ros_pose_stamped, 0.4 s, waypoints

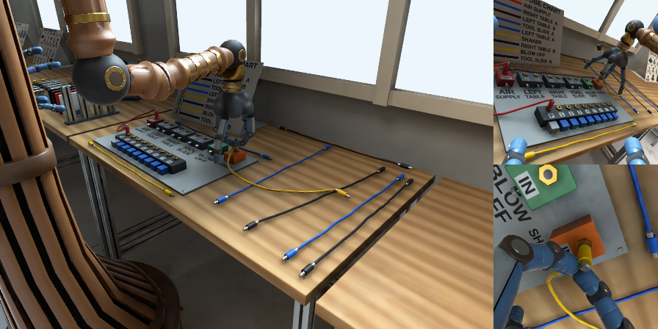R 475 -233 67, 0 0 -100, 36 -93 0, 0, tips 0 -9 165, 115 0 177, 0 9 165, -116 0 177. L 122 297 244, 84 -55 2, -19 -26 95, 195, tips 0 110 179, 110 0 179, 0 -109 179, -109 0 179. Camera -221 -1006 505, 63 64 -44, 72 -70 0
right_pose: {position: {x: 0.4748, y: -0.2330, z: 0.0667}, orientation: {x: 0.983, y: 0.184, z: 0.002, w: 0.002}}
right_gripper: {position: 0.0000}
right_thumb: {thumb_x: 0.0000, thumb_y: -0.0089, thumb_z: 0.1654}
right_index: {index_x: 0.1152, index_y: 0.0001, index_z: 0.1768}
right_middle: {middle_x: 0.0004, middle_y: 0.0087, middle_z: 0.1655}
right_ring: {ring_x: -0.1155, ring_y: -0.0001, ring_z: 0.1768}
left_pose: {position: {x: 0.1223, y: 0.2969, z: 0.2442}, orientation: {x: 0.663, y: 0.228, z: 0.437, w: 0.562}}
left_gripper: {position: 0.1954}
left_thumb: {thumb_x: 0.0000, thumb_y: 0.1098, thumb_z: 0.1786}
left_index: {index_x: 0.1101, index_y: 0.0000, index_z: 0.1786}
left_middle: {middle_x: 0.0000, middle_y: -0.1094, middle_z: 0.1794}
left_ring: {ring_x: -0.1093, ring_y: 0.0000, ring_z: 0.1793}

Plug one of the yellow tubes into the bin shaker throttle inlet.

right_pose: {position: {x: 0.4737, y: -0.2340, z: 0.0690}, orientation: {x: 0.983, y: 0.184, z: 0.000, w: 0.002}}
right_gripper: {position: 0.0004}
right_thumb: {thumb_x: 0.0000, thumb_y: 0.0050, thumb_z: 0.1537}
right_index: {index_x: 0.1152, index_y: 0.0001, index_z: 0.1767}
right_middle: {middle_x: 0.0003, middle_y: -0.0118, middle_z: 0.1489}
right_ring: {ring_x: -0.1160, ring_y: -0.0001, ring_z: 0.1771}
left_pose: {position: {x: 0.1222, y: 0.2968, z: 0.2443}, orientation: {x: 0.664, y: 0.228, z: 0.437, w: 0.563}}
left_thumb: {thumb_x: 0.0000, thumb_y: 0.1103, thumb_z: 0.1787}
left_index: {index_x: 0.1102, index_y: 0.0000, index_z: 0.1785}
left_middle: {middle_x: 0.0000, middle_y: -0.1098, middle_z: 0.1792}
left_ring: {ring_x: -0.1099, ring_y: 0.0000, ring_z: 0.1795}
